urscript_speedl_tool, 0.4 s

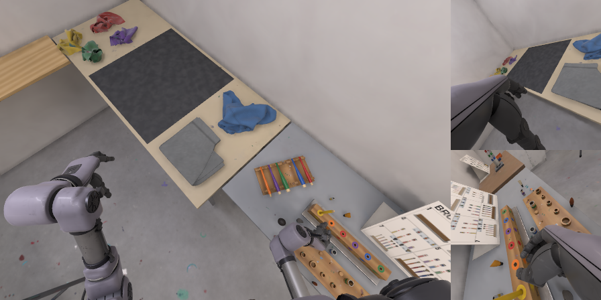R 411 815 -13, 71 43 56, 30 53 -79, 20, tips 15 30 125, 22 64 125, 5 64 125, -11 40 66, -27 37 60. L -368 563 142, 0 100 0, 23 0 -97, 96, tips 15 12 123, 26 -105 124, 5 -106 125, -16 -106 122, -40 -102 103. Base. Head -14 68. Camera 1685, 0 93 38, 100 0 0

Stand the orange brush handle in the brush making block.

speedl(in_tool([-0.021, -0.018, -0.008, -0.49, -0.13, 0.50]), a=5) # right
rq_move(202) # right
set_thumb([0.000, 0.000, 0.000]) # right
set_index([0.000, 0.000, 0.000]) # right
set_middle([0.000, 0.000, 0.000]) # right
set_ring([0.000, 0.000, 0.000]) # right
set_little([0.000, 0.000, 0.000]) # right
speedl(in_tool([0.000, 0.000, 0.000, 0.00, 0.00, 0.00]), a=5) # left
rq_move(0) # left
set_thumb([0.000, 0.000, 0.000]) # left
set_index([0.000, 0.000, 0.000]) # left
set_middle([0.000, 0.000, 0.000]) # left
set_ring([0.000, 0.000, 0.000]) # left
set_little([0.000, 0.000, 0.000]) # left
set_base([0.000, 0.000, 0.000])
set_head([0.00, 0.00])
